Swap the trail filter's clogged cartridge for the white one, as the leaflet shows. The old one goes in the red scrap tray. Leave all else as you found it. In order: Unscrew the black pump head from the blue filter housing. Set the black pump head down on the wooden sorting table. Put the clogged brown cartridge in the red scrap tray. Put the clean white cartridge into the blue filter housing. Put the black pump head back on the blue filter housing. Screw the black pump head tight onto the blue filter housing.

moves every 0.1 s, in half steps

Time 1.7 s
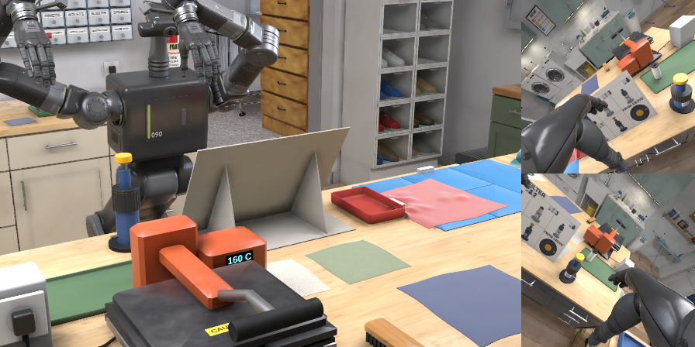C517 R365569675499600500552500415096t515488623i521606624m504606625r487607622l472604602e305570731 L454572698502600500447501585096t515512623i521394624m504394625r487393622l472396602e499561760

R501498502 L501498502
R500490504 L500490504e495506491
R499474505e497480506 L500474507e490496490
R500456507497500499500e496460509 L499458505497500499500e487480494
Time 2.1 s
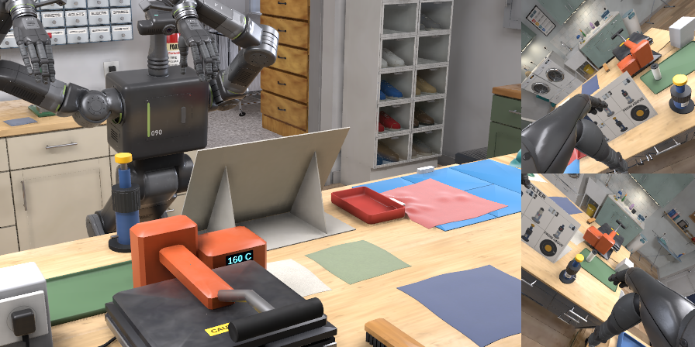C517 R365566675500600500552500415096t515488623i521606624m504606625r487607622l472604602e305568732 L454569698502600500447501585096t515512623i521394624m504394625r487393622l472396602e498561759

R501450506e495448512 L500450504e487464501
R502454503500500500500e495448507 L502454503500500500500e490462503
R503468498e497458502 L504470500e494472501
R506486494 L504490495
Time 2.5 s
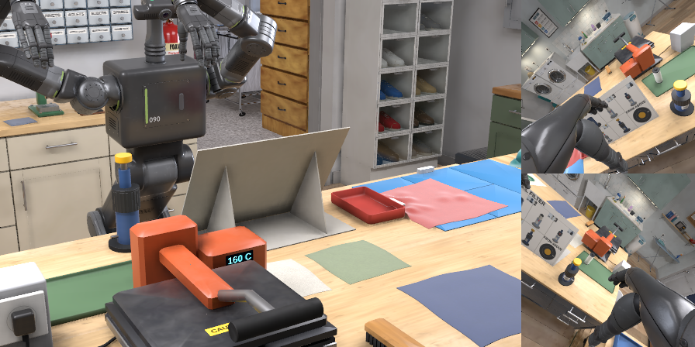C517 R365558676500600499552499415096t515488623i521606624m504606625r487607622l472604602e305558734 L453561699502600499447502585096t515512623i521394624m504394625r487393622l472396602e496554759

R504500495501500502500 L504502495
hold
hold
hold
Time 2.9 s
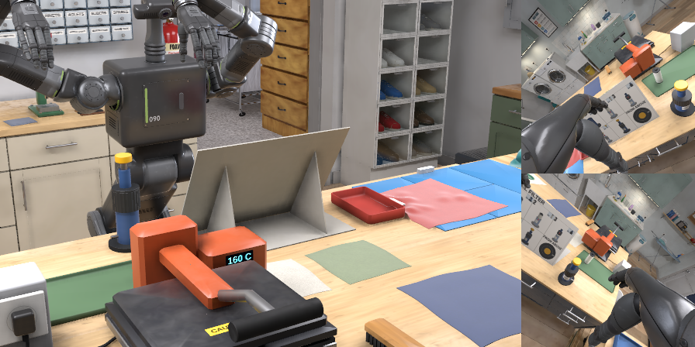C517 R365559675499600500552500415096t515488623i521606624m504606625r487607622l472604602e305557734 L454562698502600499447502585096t515512623i521394624m504394625r487393622l472396602e496554759

hold
B500497501
B499489504
B498478507
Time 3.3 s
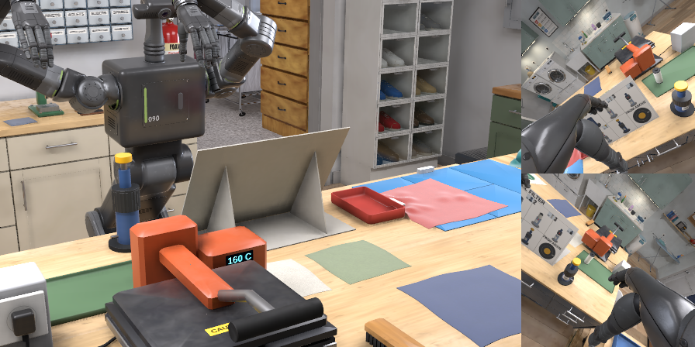C517 R364558674499600499553500415096t515488623i521606624m504606625r487607622l472604602e303558732 L453561697502600499446502584096t515512623i521394624m504394625r487393622l472396602e495554759

B498468510
B497459513
B497452516
B497449517
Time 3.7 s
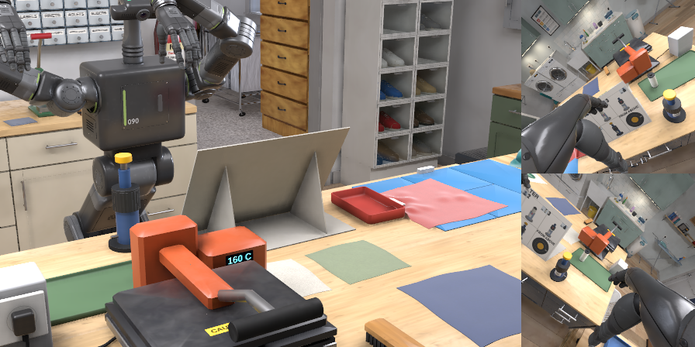C517 R352559662499600500556500417096t515488623i521606624m504606625r487607622l472604602e291558720 L440561690502600499443502582096t515512623i521394624m504394625r487393622l472396602e481554754

B497447517
B497448517
R507496505 B497451516
B497457514
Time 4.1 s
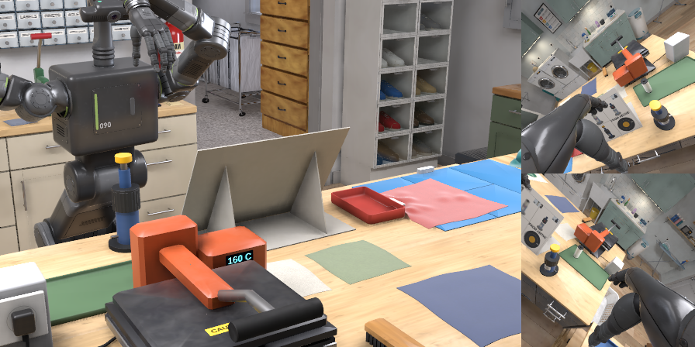C517 R340559649499600500560500420096t515488623i521606624m504606625r487607622l472604602e276557703 L426562680502600500439502579096t515512623i521394624m504394625r487393622l472396602e465554747

B498464512
B498473509
B499484505
hold
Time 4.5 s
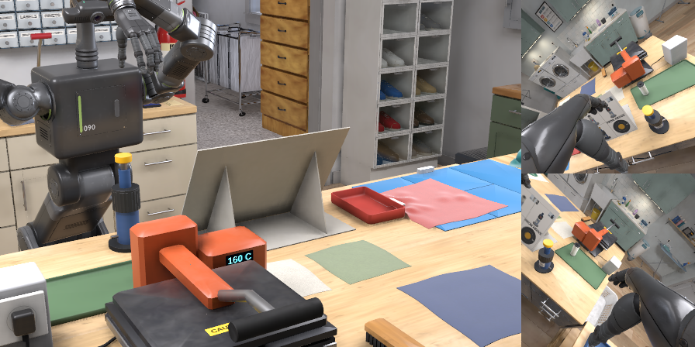C517 R334559642499600500562500421096t515488623i521606624m504606625r487607622l472604602e268557694 L420561676502600500437502578096t515512623i521394624m504394625r487393622l472396602e456554743

hold
hold
hold
hold
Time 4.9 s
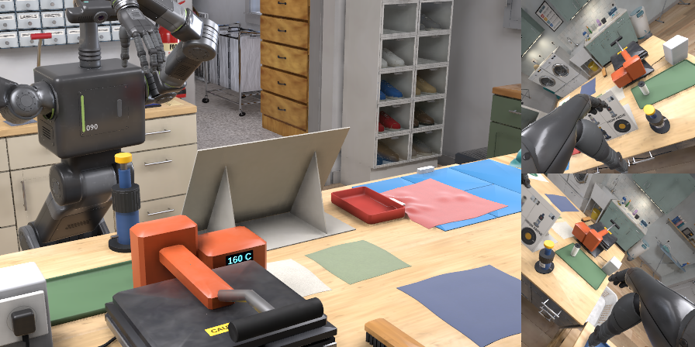C517 R336558643499600499562500421096t515488623i521606624m504606625r487607622l472604602e268557694 L421561677502600499437502578096t515512623i521394624m504394625r487393622l472396602e456554742

hold
hold
hold
R505496504 L505498504
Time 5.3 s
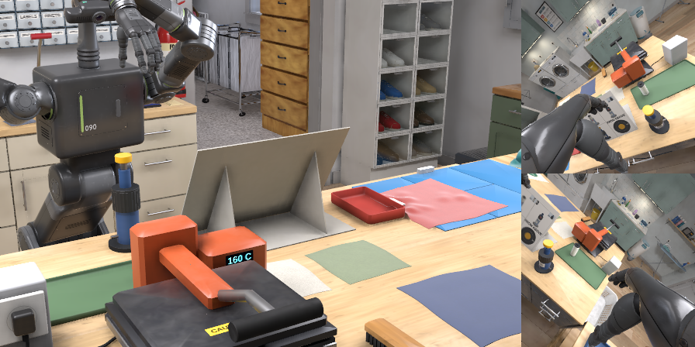C517 R335558643499600500562500421096t515488623i521606624m504606625r487607622l472604602e268557694 L420561676502600500437502578096t515512623i521394624m504394625r487393622l472396602e455554742

R500500500
R494506494502504496500
R487518489505510493500
R482530480507516489500
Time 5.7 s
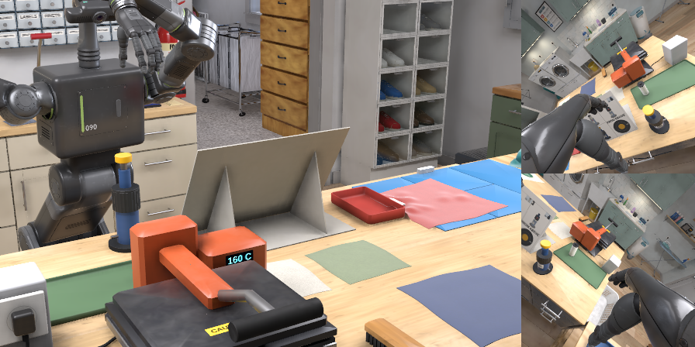C517 R334560642502600501560500420096t515488623i521606624m504606625r487607622l472604602e267560693 L420561676502600500437502578096t515512623i521394624m504394625r487393622l472396602e455554742

R479542475510520485500e480550489
R482556469512524481500e479562484
R489568465516526479500e481576479
R503578461518526478500e492584466
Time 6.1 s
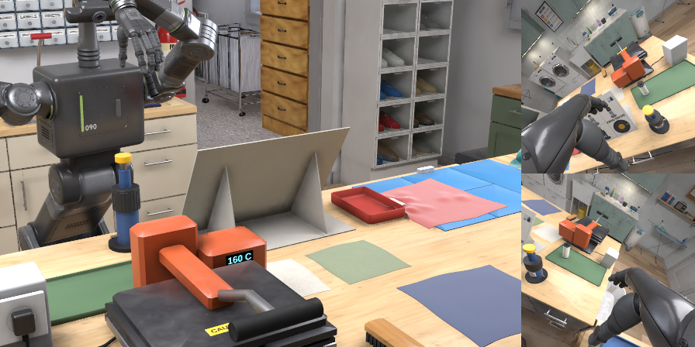C517 R330573635517598510545501410096t515488623i521606624m504606625r487607622l472604602e263572690 L420561676502600500437502578096t515512623i521394624m504394625r487393622l472396602e455554742

R524584461519524477500e500592459
R547586466519522477500e514594448
R574584472520518479500e529590437
R599574480517514481500e545584433
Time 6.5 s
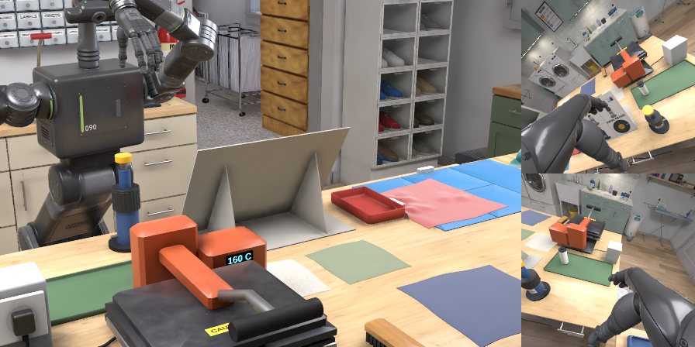C517 R341590629533592519532508406096t515488623i521606624m504606625r487607622l472604602e266589680 L420561676502600500437502578096t515512623i521394624m504394625r487393622l472396602e455554742

R621562491513510483500e559570430
R636546505508506486500e570552430
R646528518505502488500e580536431
R644516531501498490500e586520437
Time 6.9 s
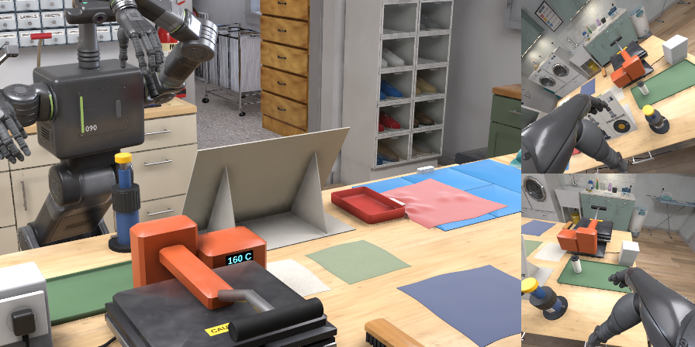C517 R368598630542588523530511405096t515488623i521606624m504606625r487607622l472604602e280601666 L421562676502600500437501578096t515512623i521394624m504394625r487393622l472396602e455555742

R638502541498498492500e582504446
R627496549494496494500e580490454
R613490553490496494500e575484462
R596486551490496494500e564480470
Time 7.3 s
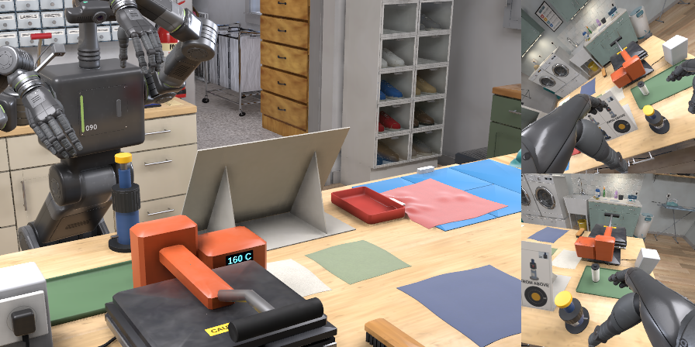C517 R391598637545587522532507406096t515488623i521606624m504606625r487607622l472604602e296601656 L421562676502600500437502578096t515512623i521394624m504394625r487393622l472396602e455554742

R577486546491496496500e554478478
R559488538492496498500e539482484
R538492527e529488490
R519494517e511494496
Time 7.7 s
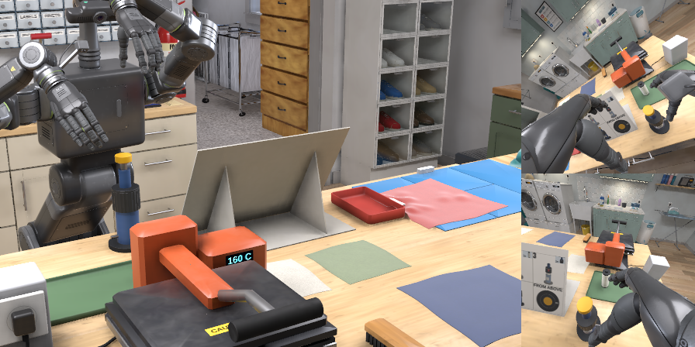C517 R404596645546587518535501406096t515488623i521606624m504606625r487607622l472604602e306597652 L420561676502600500437502578096t515512623i521394624m504394625r487393622l472396602e455554742

R507496508499500498500
hold
hold
R499498503
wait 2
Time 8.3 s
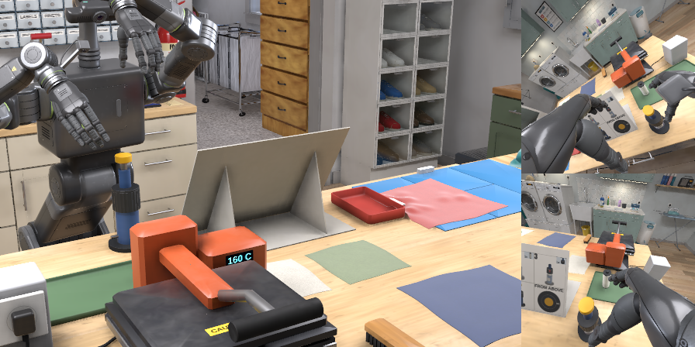C517 R404596645546587518535501406096t515488623i521606624m504606625r487607622l472604602e306597652 L420562676502600500437502578096t515512623i521394624m504394625r487393622l472396602e455554742

R500496504
R500494507
hold
R500496504
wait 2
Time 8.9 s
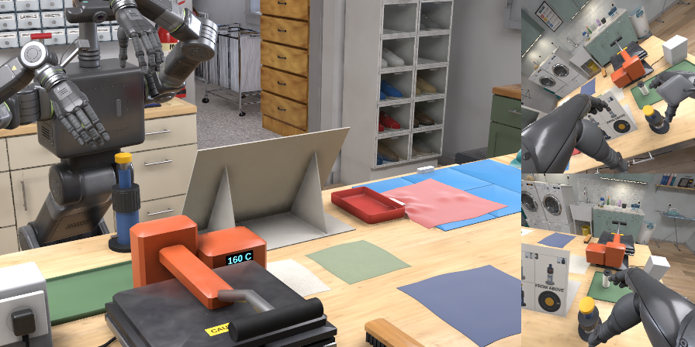C517 R404596645546587518535501406096t515488623i521606624m504606625r487607622l472604602e306596652 L420562676502600500437502578096t515512623i521394624m504394625r487393622l472396602e455554742

R501500506500506500500t500504501i500495501m500495500r500495500l500497502 L503514505493496504500t500496501i500505501m500505500r500505500l500503502e517504509
R502502508500512500500t500509502m500497500 L504532507487492510500e537510520
R504504511498514501500t500501500i500499500m500498500r500499500l500499501 L510566510475486517500i500505501m500505500r500505500l500503502e563526531
R506502510498514501500t500501500i500499500m500498500r500499500l500499501 L511596512466480524500t500496501m500501500r500504500l500503502e582562527
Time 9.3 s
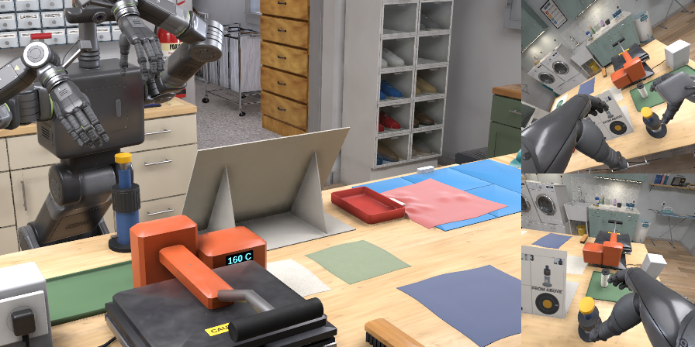C517 R404597646547587515529501404093t515494625i521601625m504603625r488602622l472602604e307596652 L421568676497600491434505575094t515508624i521400625m504399625r488398622l472399604e462556746

R505504513500518500500i500500501 L514622513456476532500t500488502i500506501m500502500
R505506513500522500500 L514630513454474536500t500497501i500501500m500501500
R504508516500526500500 L512634514451472535500t500491501i500504501m500503500
R507506517500528500500 L511630515451474535500t500504499i500498499m500502500
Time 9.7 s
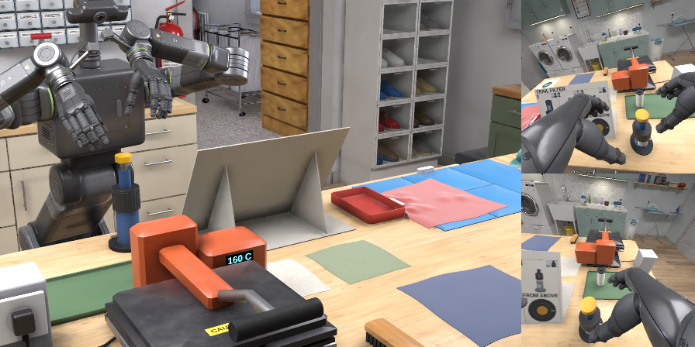C517 R405598648549587508515501401094t515493624i521601626m504601625r488602622l472601604e311595651 L423593677480589459420510559085t515502626i521403626m504400625r488401622l472401605e478577750

R505506518500528500500 L508632514451474535500t500498500i500502500
R506508515500526500500 L510634513452474537500t500506498i500498499e531634531
R505506513500520500500e524486498 L510630510453474534500e518634531
R504504511498516501500e517482497 L509618508458476531500e504630532
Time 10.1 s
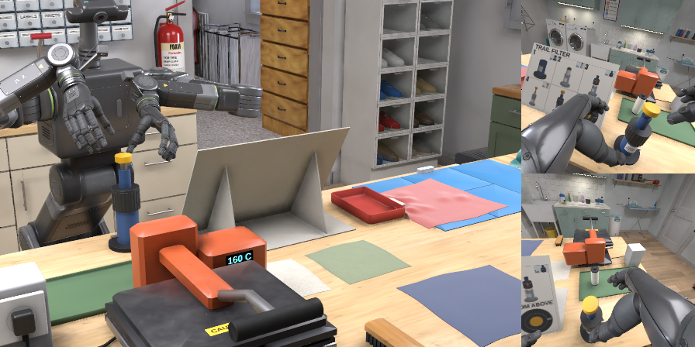C517 R406600650550587499498501400094t515493624i521601626m504601625r488602622l472601604e317594650 L425618678472565429409506541086t515503624i521402625m504402625r488401622l472401605e485603756

R501504511498516501500e515480498 L505590509467482523500e495620528
R503504510500514500500e515482498 L502556508477488516500e489594525
L502524503e490554515
R500498504500504500500 L501508502
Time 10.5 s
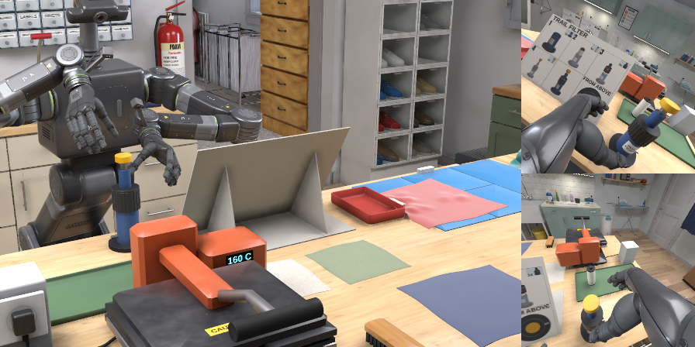C517 R407601651549587495489500401094t515493624i521601626m504601625r488602622l472601604e320590650 L426631679472548417405501532088t515505624i521402625m504402625r488401622l472401605e484622761

hold
hold
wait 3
L500496504
hold
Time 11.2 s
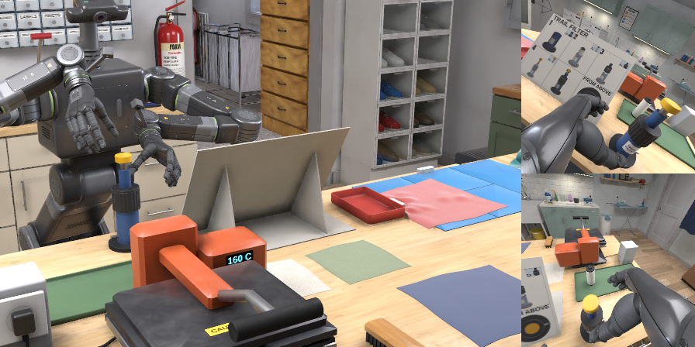C517 R406601651549587494488500401094t515493624i521601626m504601625r488602622l472601604e320590650 L426631678472548417405501532088t515505624i521402625m504402625r488401622l472401605e484622761

L502496503
hold
hold
hold
R503508505500506500500 L496508493493500504500e491530505
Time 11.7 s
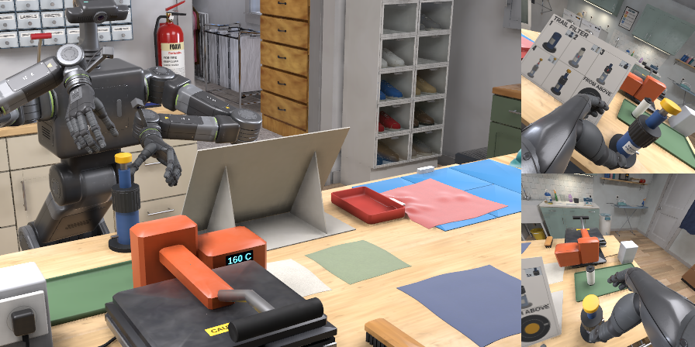C517 R406601651549587494488500401094t515493624i521601626m504601625r488602622l472601604e320590650 L426631678472548417405501532088t515505624i521402625m504402625r488401622l472401605e484622761

R507520508500516500500e520492498 L492522482485500506500e478562510
R511542512501534502500e538480499 L484542461477500508500e459598517
R514556513500546500500e556472501 L480552445474500508500e438614517
R518568511500550500500e565472502 L474554434479500507500e426610508
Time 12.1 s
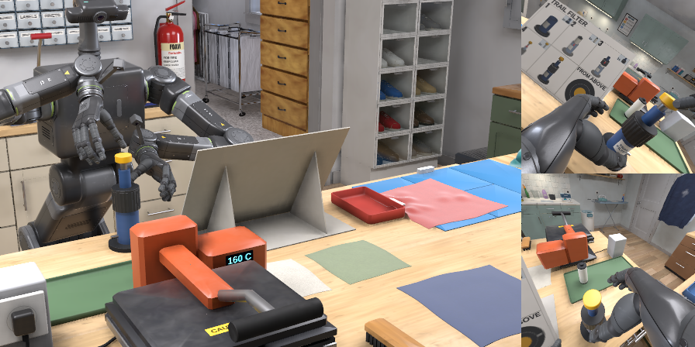C517 R409610652547587483465501406094t515493624i521601626m504601625r488602622l472601604e326587649 L423639669470534411405501532088t515505624i521402625m504402625r488401622l472401605e477638764

R520576507498546501500e565472504 L471548429487498505500e423588494
R521576500498538501500e557474507 L472540426e425560478
R521572493500528500500e545480506 L471534429e438532468
R521562488500518500500e535488505 L475526440e457512465
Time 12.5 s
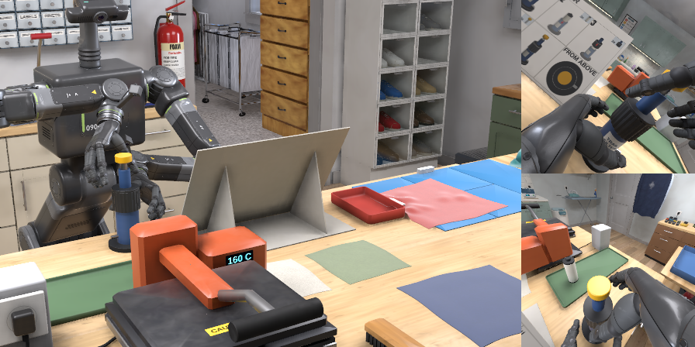C517 R412625651541587472443500418094t515493624i521601626m504601625r488602622l472601604e338583650 L418647655470531410405500532088t515505624i521402625m504402625r488401622l472401605e463651761

R519552489500512500500e530500504 L482516453
R512532493 L489508469
R508516498 L493502483
L494498494
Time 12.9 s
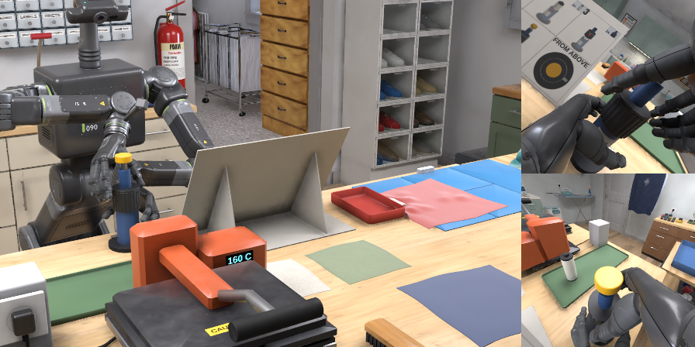C517 R415632649540587471440500420094t515493624i521601626m504601625r488602622l472601604e342583651 L415649649470530410405500532088t515505624i521402625m504402625r488401622l472401605e458651756

R502500503
hold
hold
Rt500507500i500495500m500494500r500495500l500498501 Lt500493500i500506500m500505500r500505500l500502501
Rt500512500i500490500m500489500r500489500l501494503
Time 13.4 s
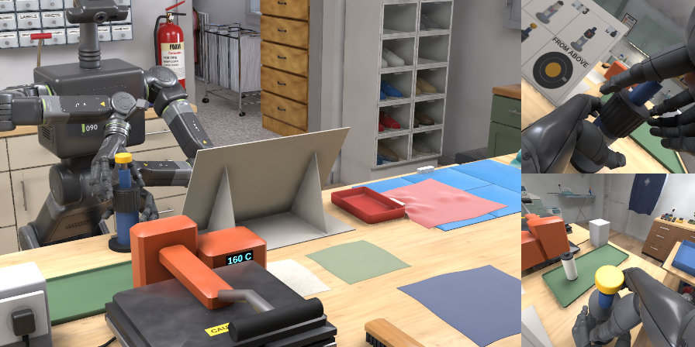C517 R415632649540587471440500420087t515496624i521598626m504598625r488599622l472600605e342583651 L415649648470531410405500531082t515502624i521405625m504404625r488404622l472402606e458651755

Rt500513500i500490499m500488500r500488500l501493503 Lt500493500i500505500m500505500r500505500
Rt500512500i500491499m500488500r500488500l501493503 Lt500493500i500506500m500505500r500505500l501503501
Rt500512500i500489500m500488500r500488500l500491503 Lt500493500i500506500m500505500r500505500
Rt500502500i500498500m500497500r500494500l500491502 Lt500493500i500506500m500505500r500505500
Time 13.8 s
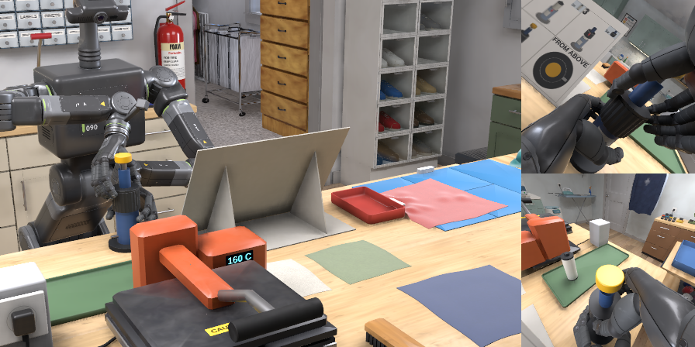C517 R415632649540587471441500420063t515508624i521586625m504585625r488585622l473592608e342583651 L415649649470531410405500531069t515494624i521411625m504410625r488409622l473405607e458651755

Rt500510500i500497501m500501500r500498500l500494501 Lt500494500i500505500m500505500r500505500l500503502
Rt501526497i500492500m500498499 Lt500495500i500506500m500505500r500505500l500508502
Rt502539492i500483499m500493499 Lt500495500i500505500m500505500r500505500l500511502
Rt502538491i499481498m500491498 Lt500496500i500505500m500505500r500505500l500503501
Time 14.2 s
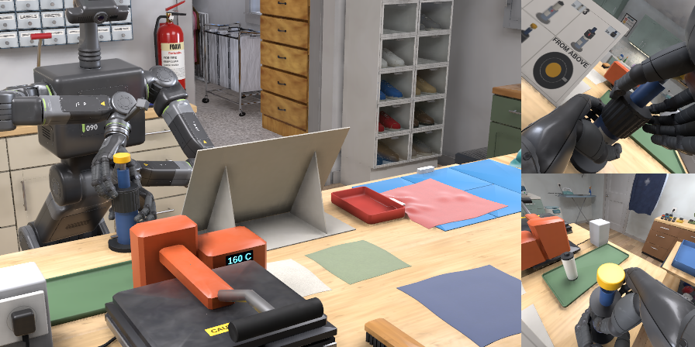C517 R415632649540587471441500420059t516512624i521586626m504586625r488583622l473586609e342583651 L415649649470530410405500531056t515488624i521418625m504415625r488415622l473413610e458651755

Rt502538490i499477497m500487498r500498500l500498500 Lt500496500i500505500m500505500r500505500l500501499
Ri499476497m500486498r500497500l500496500 Lt500497500i500501500m500505500r500505500l500502499
Lt500501500m499500500r500505500
Rm501486498 Lt501487498i500507499m500503499r500501500l500507500
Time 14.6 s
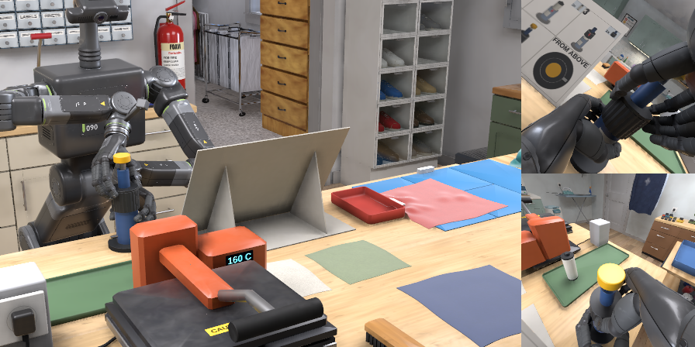C517 R415632649540587471441501420058t515513624i521586626m503586625r488581622l473582609e342583651 L415649649470531410405500531051t515486624i521420625m504419625r488419622l473417609e458651755

Lt502472494i500515498m500507498r500503500
Lt503462489i499520496m501510498r500505499
R498498501500498500500t502536491i500478497m501487498 L499498503m500510498
R498498501500492500500 L501500502t503463489i499521496m500513498r500506499l500503500
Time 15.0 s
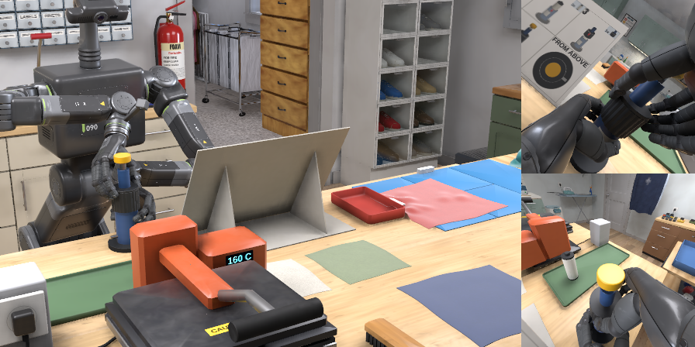C517 R415632649540587471441501419058t515512625i521585626m504586625r488580622l473582609e342583651 L415649648470531410405501531046t516482624i521422625m504419625r487419621l473422609e458651755

R498498501500478500500t502535491i500479497m500488498 L501502502
R497498499498462501500t502534492 L501504502t502464489i500521496
R496500498500438500500t501533493i499481498m500489499 L500506504
R498500497500412500500t500532493m501490499e371508500 L500508504
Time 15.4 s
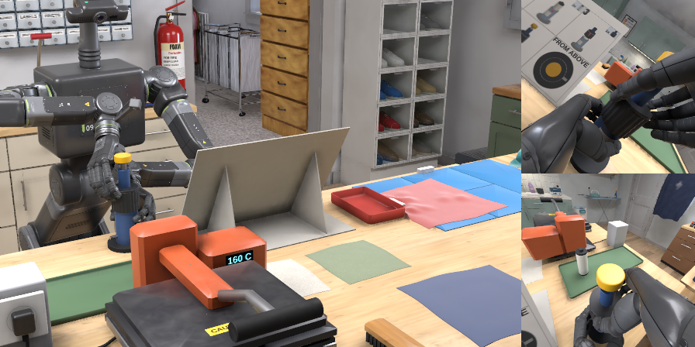C517 R415632649546587485468501405058t517512625i521585625m503585625r488580622l473582609e333584650 L415649648471530409405501531046t517483624i521423625m504420625r487420621l473424609e458652755

R499498494502392499500t499531493i500482498 L499508503
R500500493502384499500t499530493i500483498e356520522
R501500495502392499500t500529494e385516524 L499508503501502502500
R502500496501410497500t501530494 Lt500463488l500502500
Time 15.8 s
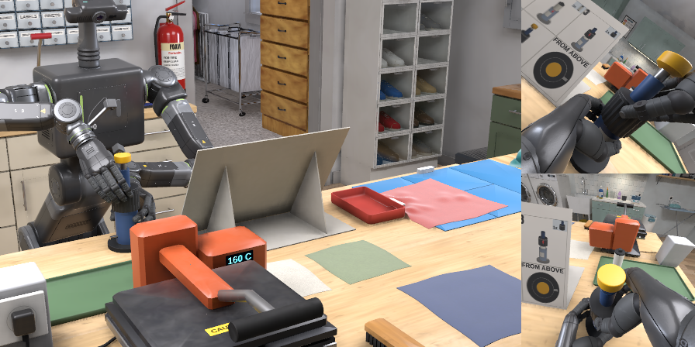C517 R415632649544588520539501408059t515512624i521585625m504586625r488580622l473582609e307587653 L415650648471530409405502531046t517483624i522422625m504420625r487420621l473424609e458652756

R506500499501422497500t501531493i499482498
R506500499501428497500
R506500499500430500500e503504498
R506500499500430500500t502533493i499481498m501488499
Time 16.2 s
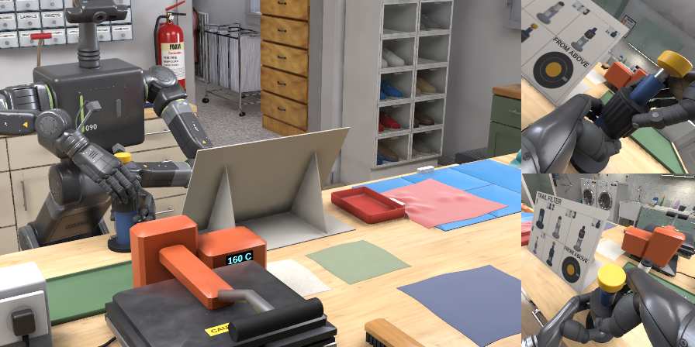C517 R415632649532587536574501432059t515512624i521585625m504586625r488580622l473582609e302588654 L415650649471530409405502531046t517482624i522423625m504420625r487420621l473424609e458652756

R508500498502428499500e534512487
R509500500502422499500
R510500501502414499500 L501506502t498463488r501505500
R511500503502404499500
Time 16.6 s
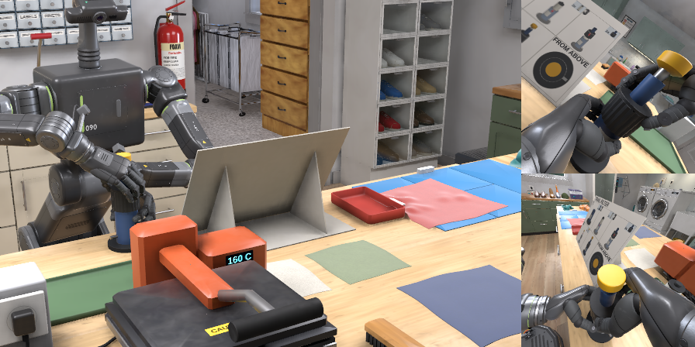C517 R415632649506587548599501485058t515512624i521585625m504586625r488580622l473582609e312592651 L415650649471530409405502531046t517482624i522423625m504420625r488420621l473424609e458652756

R512498505502396499500e631520483
R513498506502390499500t503532493m500489498e657510493
R512498509502386499500e671502508
R510498510502402499500e654500520
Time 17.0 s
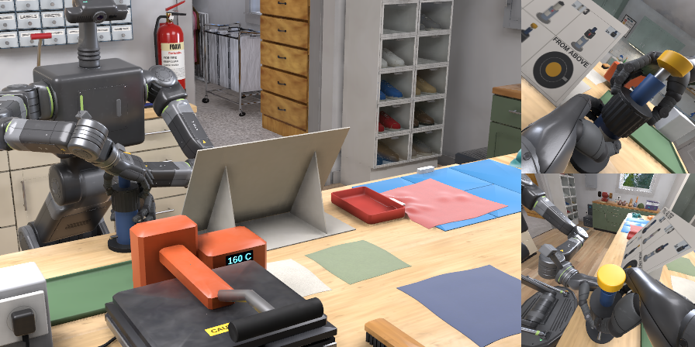C517 R416632649473587541584500555058t516512624i521585625m504585625r488580622l473582609e339594649 L415650649471530409405501531046t517482624i522423625m504420625r488420621l473424609e458652756

R508496509501432502500
R503496510501458502500
R502498508501468502500
R502498508500470500500
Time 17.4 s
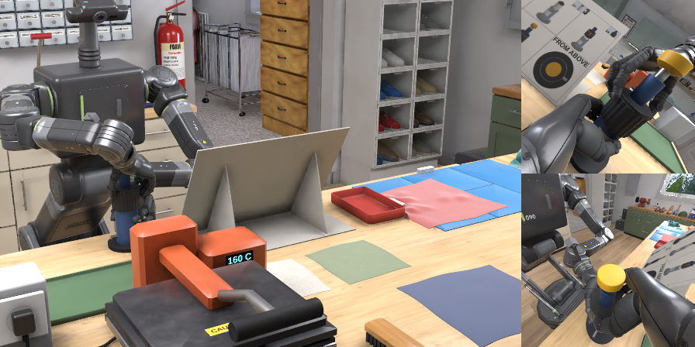C517 R416632649462587532564500577058t516512624i521585625m504585625r488580622l473582609e356594653 L415650649471530409405501531046t517482624i522423625m504420625r488420621l473424609e458652756

R503498510500470500500
R503498510500472500500e544488516
R503498510501470502500e552470523
R503498510499474503500e544460525
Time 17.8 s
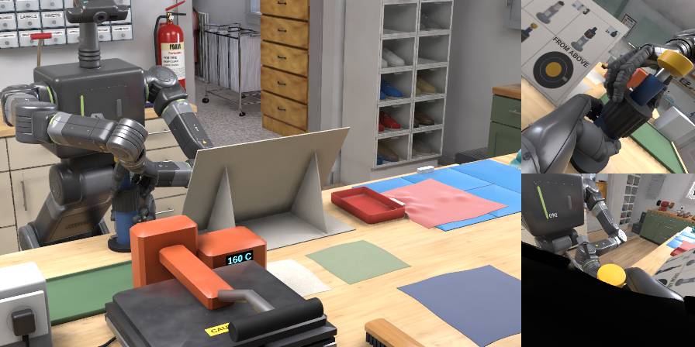C517 R416632650457587524549500587058t516511624i521584625m504585625r488580622l473582609e364591656 L415649649470530409405501531046t516482624i522423625m504420625r488420621l473424609e458652756

R502498508t500532493i500483498m501490499e528472516
R501498506500494500500 Lt497463488m501512498l501502500
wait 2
R503498505500500500500t501528495i499485499m500491499
R503498505500502500500t500512499i500494500m500496500
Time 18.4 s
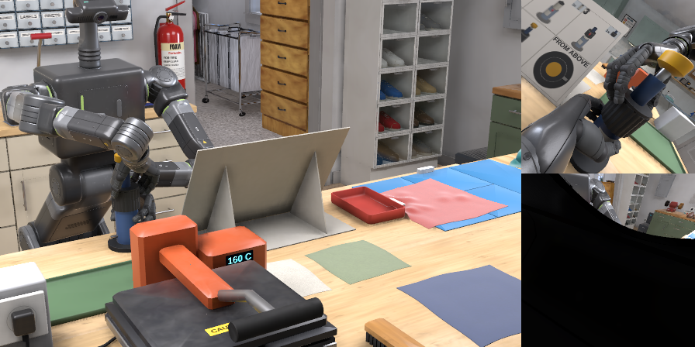C517 R416632650456587522545501589058t515512624i521584625m504585625r488580622l473582609e367588658 L415650649470530409405501531046t516482624i522423625m505420625r488420621l473424609e458652756

R501498506500504500500t500499500i500501500m500501500
R500500504500512500500t500499500i500501500m500501500r500501500l500501500
R500502500500548500500t500499500i500502500m500502500r500503500l500503500
R495502496500590500500t501500500i500503500m500503500r500504500l500504500e363506449
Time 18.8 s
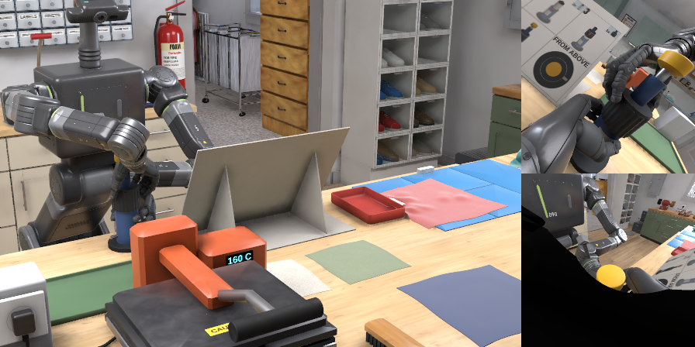C517 R416632650457587524550501586063t515508624i522585625m504586625r488581622l473582609e362587656 L415650649470530409405501531046t516482624i522423625m505420625r488420621l473424609e458652756

R490500494502616499500t500498500i500505500m500505500r500506500l500505500e318520447
R489498497502622499500t501490500i500509500m500509500r500511500l500509498e307524468
R490496499499624498500t500491500i499506500m500507500e315508491
R492496502499620498500t500495500i499502500m500503500e338486510
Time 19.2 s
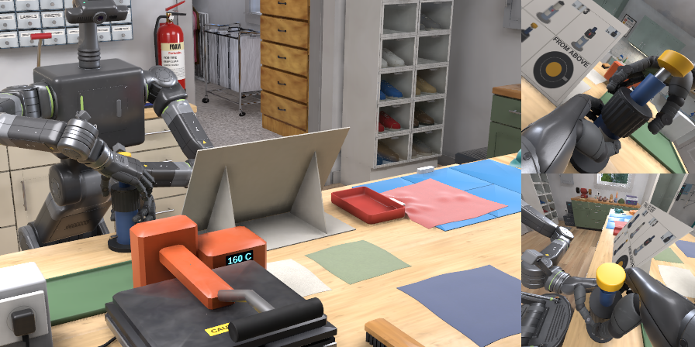C517 R416633649484587547596502529076t515502624i522593625m504593625r487590622l472590608e327590649 L415650649470530409405501531046t516482624i522423625m505420625r488419621l473424609e458652756

R493496504501606497500m500498500l500502499e373472520
R494496506501588497500t500502500m500498500l500501500
R496498505499578498500l500501500
R496496505499570498500
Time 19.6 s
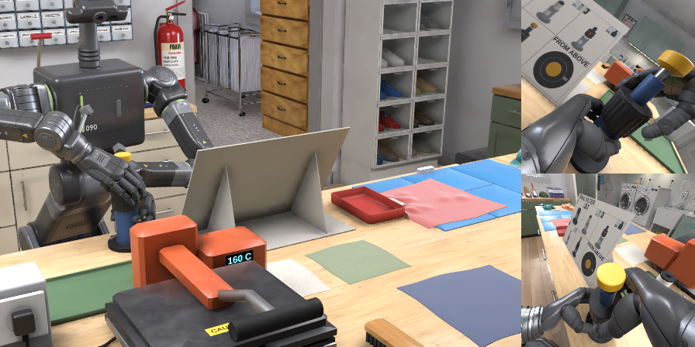C517 R416633649517587546593501462078t515500624i521593625m504593625r488593622l472594607e307584653 L415650649470530409405501531046t516482624i522423625m505420625r488419622l473424609e458652756

R497496506500564500500
R497498506502560499500
R497500506500558500500e491490505
R499500505500564500500
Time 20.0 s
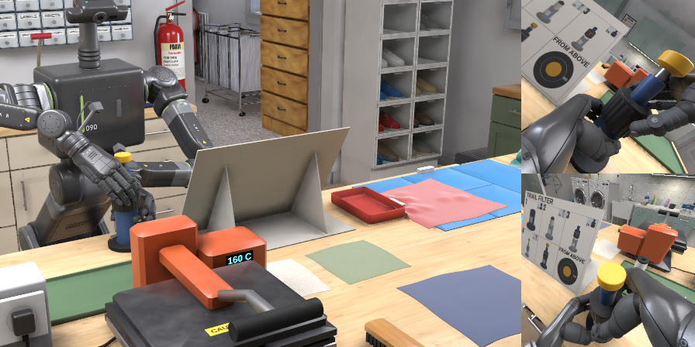C517 R415633650537587532565501424078t515501624i521593625m504593625r488594622l472594607e303578656 L415649649470530409405501531046t516482624i522423625m505420625r488419622l473424609e458652756

R500498504500572500500
R501496506500578500500
R501496506500588500500
R501496506498604501500
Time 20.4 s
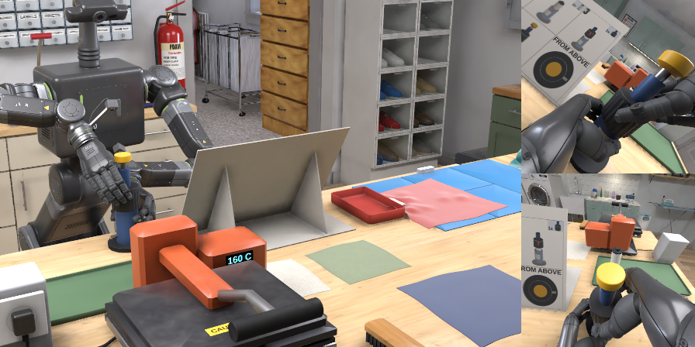C517 R415633649548587510519501402078t515501624i521593625m504593625r488594622l472594607e310577654 L415650649470530409405501531046t516482624i522423625m505420625r488419622l473424609e458652756

R504498507498616501500e655466490
R506498510498620501500e676466506
R506498510498598501500
R502498508498554501500
